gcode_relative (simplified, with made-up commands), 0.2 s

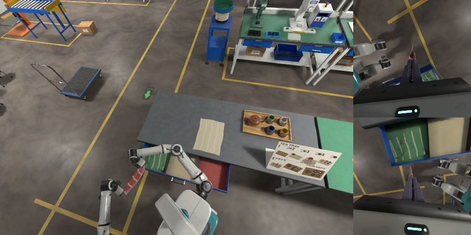R 542 -97 1008, 0 5 -100, -100 -4 0, 3. L 536 116 1007, 0 -5 -100, 100 4 0, 3. Base. Camera 35 -65 2284, 36 -37 -85, -80 -59 -8

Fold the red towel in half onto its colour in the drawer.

T1 G91 G1 X-0.7 Y-0.7 Z0.0 A0.0 B0.0 C0.0 S0.3
T2 G91 G1 X0.0 Y0.0 Z0.0 A0.0 B0.0 C0.0 S2.3
M100 (base) -1.8 0.0 -6.6
